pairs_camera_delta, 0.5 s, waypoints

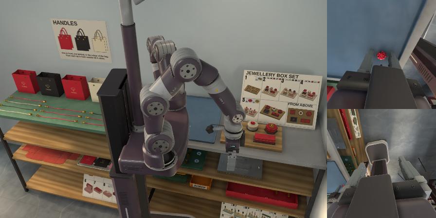R 268 198 1222, 6 82 57, -15 57 -81, 94. L 11 111 1780, 5 82 57, -29 56 -78, 44. Base. Camera 1122, -6 -82 -57

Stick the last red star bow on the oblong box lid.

R: position x=+0 y=+0 z=+0 rotation rx=+0.1 ry=+0.0 rz=+0.0 | L: position x=-1 y=+0 z=+0 rotation rx=-0.1 ry=+0.0 rz=+0.0 grip=-9 | base forward=+0 left=+0 turn_left=+0.0
